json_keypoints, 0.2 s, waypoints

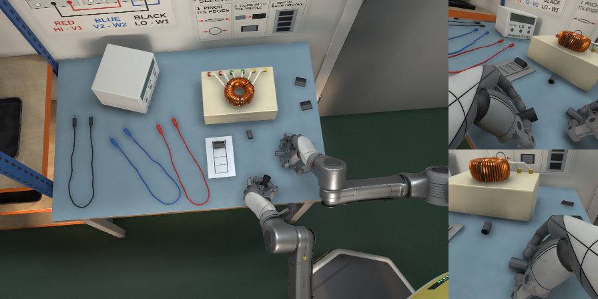R 649 -13 5, 31 45 -84, 82 -57 0, 17, tips 16 28 122, 17 74 124, 7 47 80, -11 44 71. L 600 87 19, 37 -65 -67, -87 -49 0, 6, tips 17 -34 123, 18 -66 124, 7 -47 79, -11 -44 71. Base. Camera 395 354 1382, 26 -15 -95, -56 -83 -2
{"right": {"points": [611.7, -67.4, 105.1, 633.8, -3.0, 4.6, 664.0, -23.8, 4.6], "thumb": [15.9, 27.6, 121.9], "index": [17.3, 74.1, 123.6], "middle": [7.0, 46.9, 79.9], "ring": [-10.8, 43.5, 71.1]}, "left": {"points": [555.4, 164.9, 98.7, 588.4, 80.9, 18.5, 611.0, 93.7, 18.6], "thumb": [16.9, -34.4, 122.9], "index": [18.2, -66.4, 124.3], "middle": [6.9, -46.6, 78.8], "ring": [-10.7, -43.9, 70.6]}, "base": [0.0, 0.0, 0.000]}

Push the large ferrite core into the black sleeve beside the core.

{"right": {"points": [611.8, -67.7, 104.2, 636.4, -5.2, 3.6, 661.3, -22.3, 3.6], "thumb": [16.9, 32.6, 121.9], "index": [18.3, 69.1, 123.5], "middle": [7.0, 46.9, 80.0], "ring": [-10.9, 43.5, 71.2]}, "left": {"points": [555.6, 164.7, 98.6, 589.5, 81.2, 18.4, 610.2, 93.0, 18.4], "thumb": [17.1, -36.0, 121.8], "index": [18.3, -64.7, 123.5], "middle": [6.9, -46.8, 79.1], "ring": [-10.6, -43.9, 70.7]}, "base": [0.0, -0.1, 0.000]}
